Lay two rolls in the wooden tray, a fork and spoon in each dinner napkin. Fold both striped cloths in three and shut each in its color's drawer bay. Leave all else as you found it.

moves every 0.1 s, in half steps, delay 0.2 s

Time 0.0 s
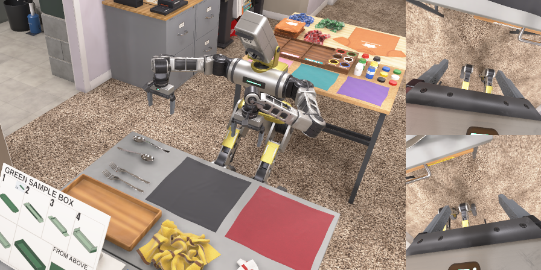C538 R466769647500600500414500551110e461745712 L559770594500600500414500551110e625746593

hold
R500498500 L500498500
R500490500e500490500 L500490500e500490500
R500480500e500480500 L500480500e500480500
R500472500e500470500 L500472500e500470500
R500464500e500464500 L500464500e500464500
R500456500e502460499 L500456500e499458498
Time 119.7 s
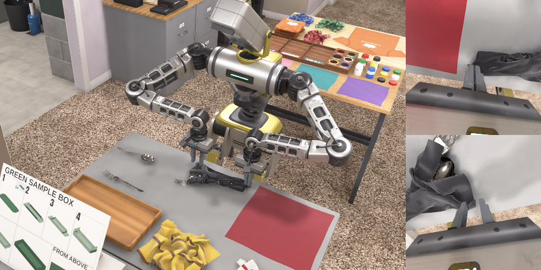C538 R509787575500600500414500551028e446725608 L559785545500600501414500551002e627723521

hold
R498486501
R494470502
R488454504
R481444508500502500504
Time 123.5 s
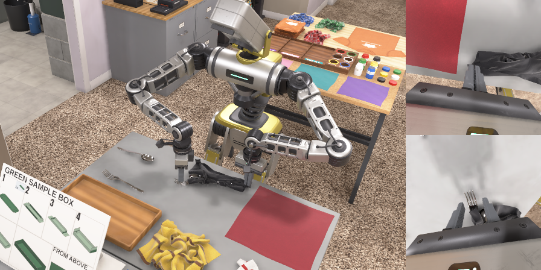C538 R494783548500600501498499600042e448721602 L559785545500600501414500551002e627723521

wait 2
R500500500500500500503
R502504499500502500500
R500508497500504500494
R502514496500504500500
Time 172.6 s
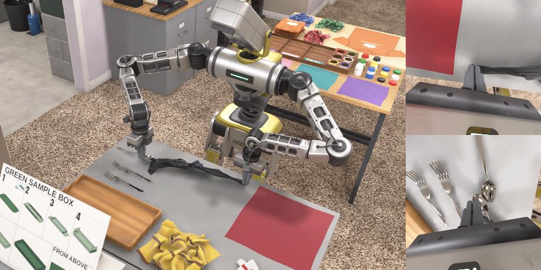C538 R453778570501600500551499586002e433713639 L557785545496600501414497551002e627723521

R485500504
R484500505
R484500505
R490500503
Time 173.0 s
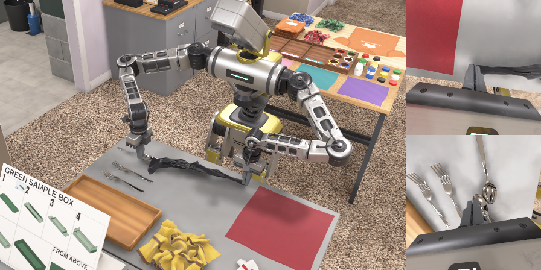C538 R451778571501600500551499586002e433713640 L557785545497600500414497551002e627723521

R494500502
R494500502
R494500502
R494500502
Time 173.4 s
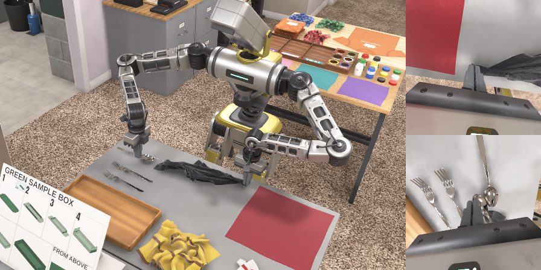C538 R449778572500600501551499586002e433713641 L558785545498600500414498551002e627723521

R492498503
R491498502
R491500502
R492500503
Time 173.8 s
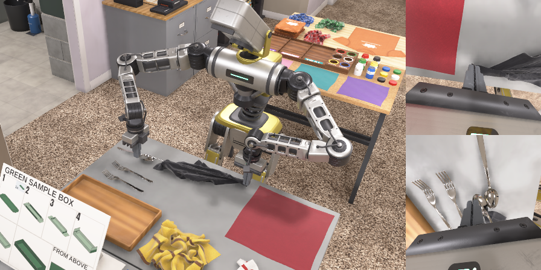C538 R448778572500600501552499586002e433713642 L558785545498600500414498551002e627723521

R495498504
R496498501
R496500501
R494500502
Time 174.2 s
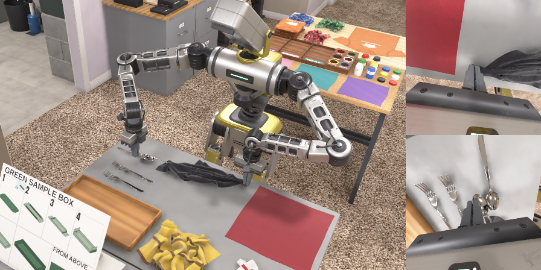C538 R446778573500600501552499586002e433712642 L558785545498600500414498551002e627723521

R494500502
R494500502
R494500502
R494500502
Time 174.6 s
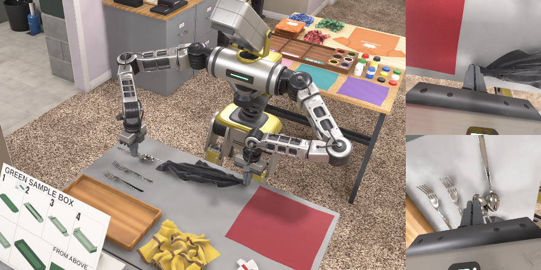C538 R445778573500600501551499586002e433712643 L558785545498600500414498551002e627723521

R492500503
R492500503
R493500501
R493500501
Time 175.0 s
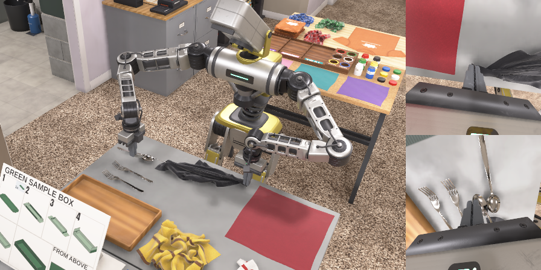C538 R443778574500600501552499586002e433712644 L558785545498600500414498551002e627723521

R494498502
R492498503e498490504
R494500502
R494500502
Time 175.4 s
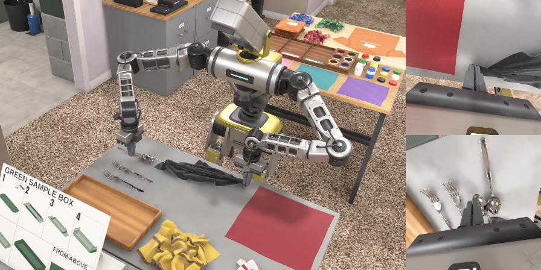C538 R442778574500600501551499586002e432711644 L558785545498600500414498551002e627723521

hold
hold
hold
R497500500
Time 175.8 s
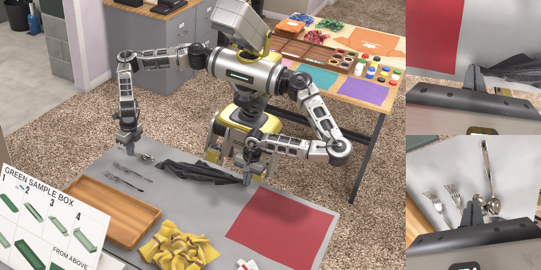C538 R441778574500600501552499586002e432711645 L558785545498600500414498551002e627723521

R494500502
R492500503
R491500505
R490500503
R490500503
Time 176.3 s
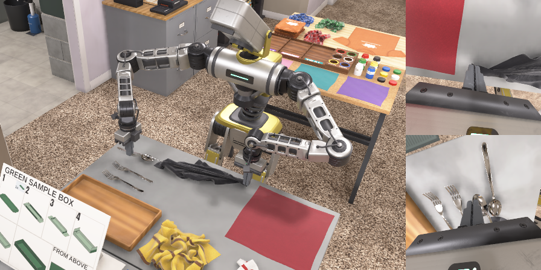C538 R440778575500600501551499586002e432710645 L558785545498600500414498551002e627723521

R491498505
R491498505
R490500503
R490500503
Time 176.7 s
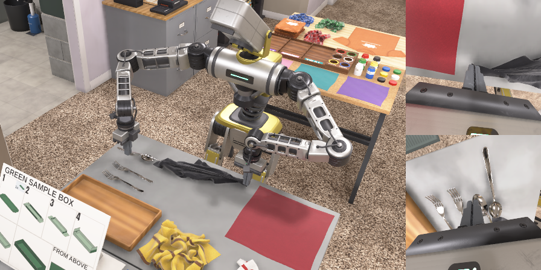C538 R438778576500600501552499586002e432710646 L558785545498600500414498551002e627723521

R492500503
R492500503
R490500503
R490500503
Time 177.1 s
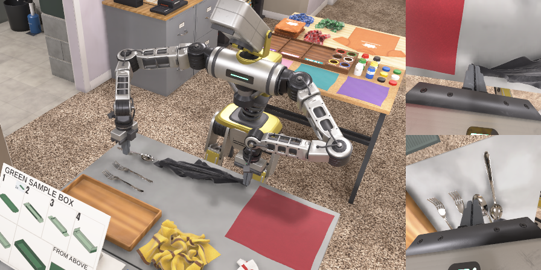C538 R436778576500600501552499586002e432710647 L558785545498600500414498551002e627723521

R490500503
R490500503
R490498503
R491498505
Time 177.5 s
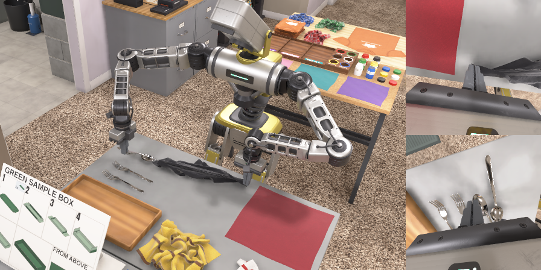C538 R434778577500600501551499586002e432710648 L558785545498600500414498551002e627723521

R488498504
R488500504
R488500504
R488500504
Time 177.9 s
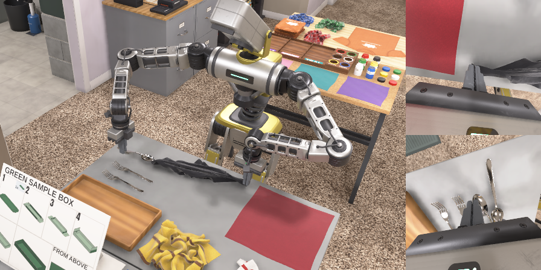C538 R433778578501600501551499586002e432710648 L557785545498600500414498551002e627723521

R488500504
R488500504
R492498503
R492498503
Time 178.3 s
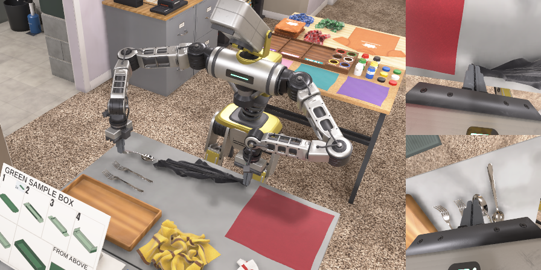C538 R430778579500600501552499586002e432710649 L558785545498600500414498551002e627723521

R491500502
R491500502
R494500502
hold
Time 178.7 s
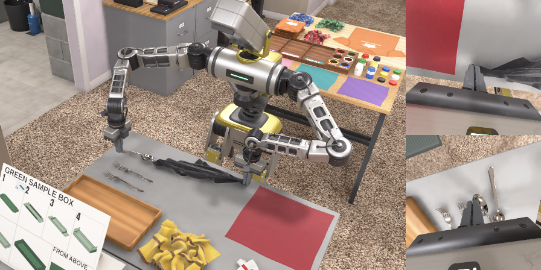C538 R429778579500600501551499586002e432709650 L558785545498600500414498551002e627723521

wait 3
L504498499
L508496497
L511496494
L511496494
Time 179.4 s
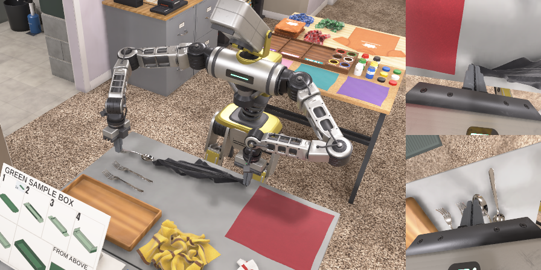C538 R428778579500600501552499586002e432709650 L558785544498600500414498551002e628722522

L509496495
L511496494
L511496494
L511494494
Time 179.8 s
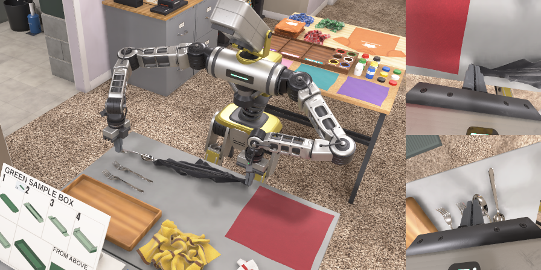C538 R429778579500600501551499586002e432709650 L560784543498600500414498551002e630721522

L511494494
L509496495
L509496495
L509496495
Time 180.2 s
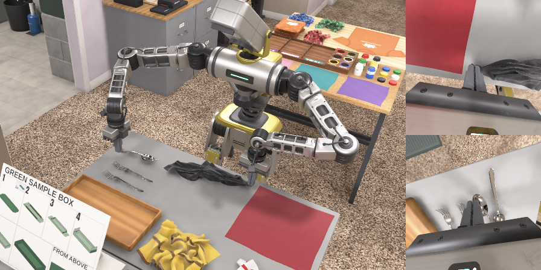C538 R428778579500600501552499586002e432709650 L562783542498600500414498551002e633720523

L509496495
L508496494
L508494494
L509494495
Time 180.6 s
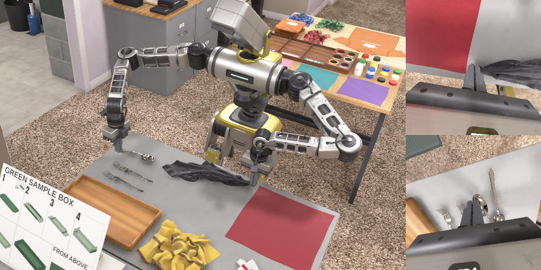C538 R428778579500600501552499586002e432709650 L564782541498600500414498551002e635718524

L510496497
L509496495
L509496495
L509494495
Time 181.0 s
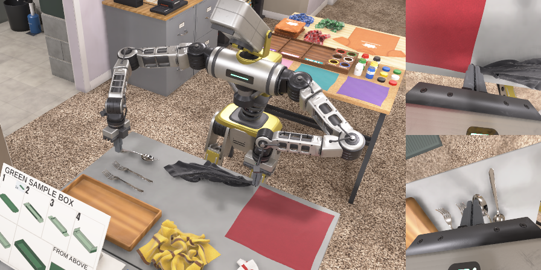C538 R428778579500600501552499586002e432709650 L566781540498600500414498551002e638717525

hold
L502500499
hold
hold
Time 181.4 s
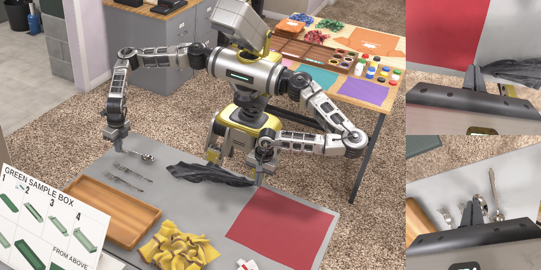C538 R428778579500600501551499586002e432709650 L568780539498600500414498551002e639716525

R499498498505502496500
R499498498511506494500
R498498497518508491500
R499498498524510489500
R498498497526512487500
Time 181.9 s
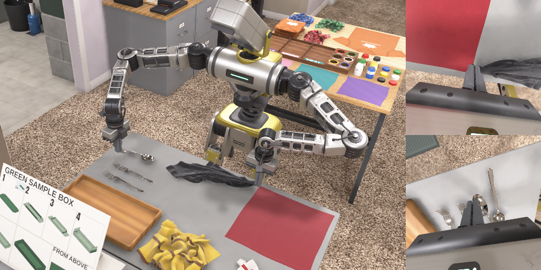C538 R428778579503600506554493584002e432710645 L568780539498600500414498551002e639716525

R498498497527510486500
R499500498527508486500
R499500498527508489500
R499504498527508489500
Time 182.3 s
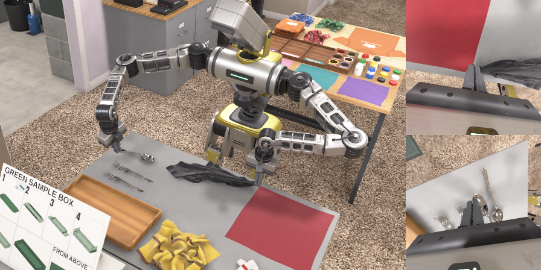C538 R428778578515596525558471576002e433712633 L568780539498600500414498551002e639716525

R499510498528508488500
R499516498528506488500
R499518498527504489500
R499516498523504490500
